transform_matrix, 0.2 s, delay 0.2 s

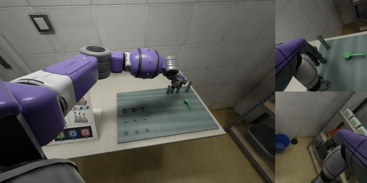R 439 -400 408, 0 0 -100, 100 0 0, 96, tips 15 -12 123, 21 106 124, 4 106 125, -13 107 122. L 630 148 110, 0 0 -100, -99 16 0, 45, tips 15 -17 124, 23 -76 125, 6 -77 125, -10 -40 66. Base. Head 37 46. Camera 133 49 559, 56 42 -72, 60 -80 0
right matrix: 0.001 1.000 0.000 0.439 1.000 -0.001 -0.001 -0.400 -0.001 0.000 -1.000 0.408; gripper: 0.096; thumb: 0.015 -0.012 0.123; index: 0.021 0.106 0.124; middle: 0.004 0.106 0.125; ring: -0.013 0.107 0.122
left matrix: -0.159 -0.987 -0.005 0.630 -0.987 0.159 -0.003 0.148 0.004 0.004 -1.000 0.110; gripper: 0.045; thumb: 0.015 -0.017 0.124; index: 0.023 -0.076 0.125; middle: 0.006 -0.077 0.125; ring: -0.010 -0.040 0.066
base: 0.000 0.000 0.000
head: 0.648 0.797

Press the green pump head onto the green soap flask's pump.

right matrix: 0.000 1.000 0.001 0.439 1.000 0.000 0.000 -0.400 0.000 0.001 -1.000 0.408
left matrix: -0.149 -0.989 0.000 0.667 -0.989 0.149 0.002 0.073 -0.002 0.000 -1.000 0.087; index: 0.023 -0.077 0.125
